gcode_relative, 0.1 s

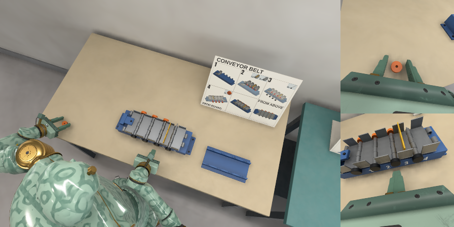R 377 -10 59, 72 26 -65, 33 -94 -1, 0. L 203 479 21, 77 -3 -64, -5 -100 0, 48. Base. Camera 232 -245 1219, 29 24 -93, 64 -77 0

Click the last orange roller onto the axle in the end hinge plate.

T2 G91 G1 X0.0 Y-0.4 Z-0.5
